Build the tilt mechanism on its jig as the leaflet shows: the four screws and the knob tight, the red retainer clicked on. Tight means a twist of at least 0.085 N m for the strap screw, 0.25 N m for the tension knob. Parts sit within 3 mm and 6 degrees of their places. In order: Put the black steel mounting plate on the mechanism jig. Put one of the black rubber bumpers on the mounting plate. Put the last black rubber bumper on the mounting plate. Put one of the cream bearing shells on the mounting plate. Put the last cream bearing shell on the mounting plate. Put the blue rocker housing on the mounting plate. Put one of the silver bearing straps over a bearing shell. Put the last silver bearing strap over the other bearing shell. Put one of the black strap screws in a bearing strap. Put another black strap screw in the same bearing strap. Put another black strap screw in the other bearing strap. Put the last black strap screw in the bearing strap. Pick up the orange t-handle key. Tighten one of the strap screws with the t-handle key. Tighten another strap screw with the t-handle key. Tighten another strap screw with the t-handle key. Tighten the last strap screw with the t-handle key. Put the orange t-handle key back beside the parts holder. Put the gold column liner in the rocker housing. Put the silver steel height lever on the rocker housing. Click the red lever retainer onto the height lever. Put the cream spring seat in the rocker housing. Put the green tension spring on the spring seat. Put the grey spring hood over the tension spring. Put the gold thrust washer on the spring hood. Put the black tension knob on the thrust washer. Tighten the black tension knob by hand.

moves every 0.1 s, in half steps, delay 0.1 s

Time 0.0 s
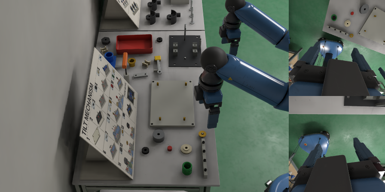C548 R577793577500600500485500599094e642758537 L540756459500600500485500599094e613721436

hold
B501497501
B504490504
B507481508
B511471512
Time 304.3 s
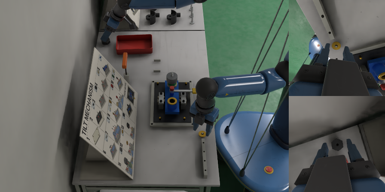C548 R441812632451587509519500598056e549750624 L542815488500600500416500554042e618766512

L504520502
L502520502
L500516500
L498510500500500500477
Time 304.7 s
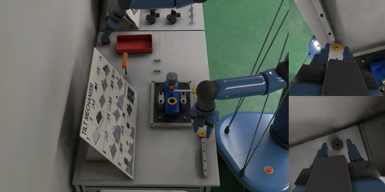C548 R441812632451587509519500598056e549750624 L543820488500600500416500554042e619766513

L500504500
hold
hold
hold
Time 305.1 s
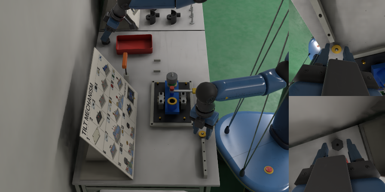C548 R441812632451587509519500598056e549750624 L543821488500600500416500554037e619766513

hold
L500498500
L500484500
L498466504
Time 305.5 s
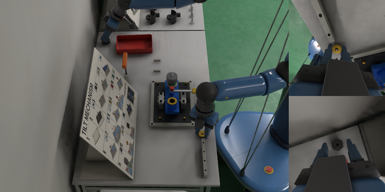C548 R441812632451587509519500598056e549750624 L543820488500600500416500554028e619766513

L493442518498500506500
L484422537497500512500
L471414567497500514500
L460414590499500514500
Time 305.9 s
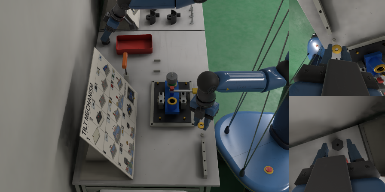C548 R441812631451587509519500598056e549750624 L540806494494600498416496554028e619766515

L456424604501500512500
L453440608504500508500
L451466608
L453488608504500498500
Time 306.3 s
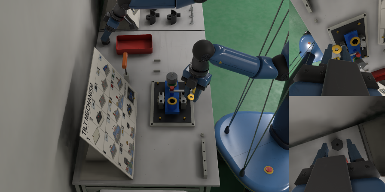C548 R441812632451587509519500598056e549750624 L531792514486599499416489554028e613764520

L454496606504500492500
L456498604503502488500
L460500590501502486500
L469504571501500486500
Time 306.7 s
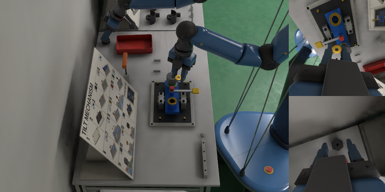C548 R441812632451587509519500598056e549750624 L520790541493600500416494554028e598755531

L482510541500500490500
L493516518500500494500
L498514504
hold
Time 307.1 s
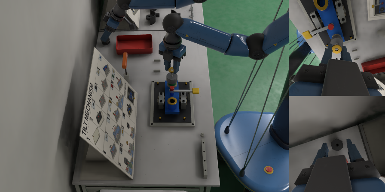C548 R441812632452587509519500598056e549750624 L516793549500600500416500554028e593751534

L502502498
hold
hold
hold
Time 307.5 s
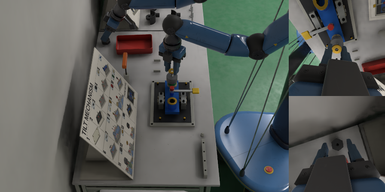C548 R441812632451587509519500598056e549750624 L516794548500600500416500554028e593751534

L500502502
L502504502
L502506502
L502510502
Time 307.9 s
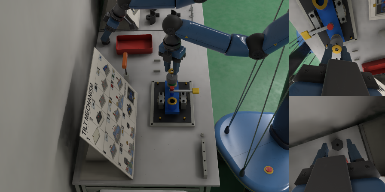C548 R441812632451587509519500598056e549750624 L516794549500600500416500554028e593751534

L500512500
L500512500
L500510500
hold
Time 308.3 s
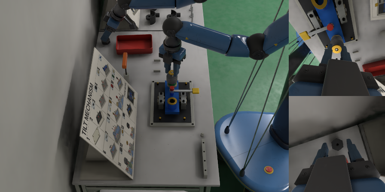C548 R441812632451587509519500598056e549750624 L517797549500600500416500554028e594751534

hold
hold
R500508498500504502500 L500506500
R500518498500506502500 L500514502
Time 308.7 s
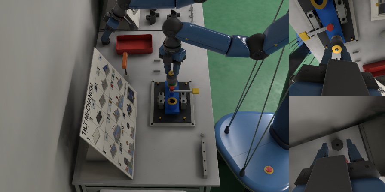C548 R441813631451587510520500598056e549750623 L516798549500600500416500554028e594751534

R502530498 L500514502
R500534500 L500510500500500500514
R500530500 L500506500500500500509
R500520502500500500473
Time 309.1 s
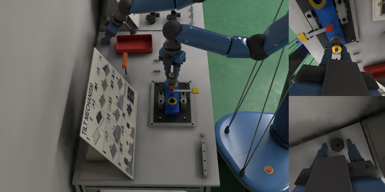C548 R441819631451587511521500598056e547749623 L516800549500600500416500554028e594752534

hold
R500500500
hold
hold
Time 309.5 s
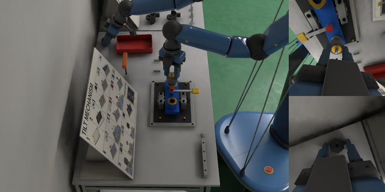C548 R441821631451587511521500598040e547748623 L516800549500600500416500554037e594752534

hold
R502496500
R502482498
R504464494500498500500 L500498500
